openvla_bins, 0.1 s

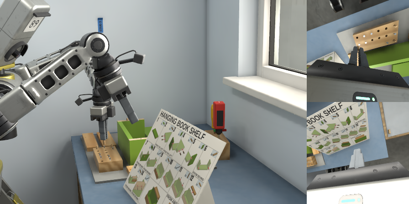R -52 41 1106, 43 85 29, 22 21 -95, 0. L -182 126 1600, 3 98 22, 28 -22 93, 6. Base. Camera 613, -3 -98 -22

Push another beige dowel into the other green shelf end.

128 128 128 128 128 128 0 142 119 130 128 128 128 1 128 128 128
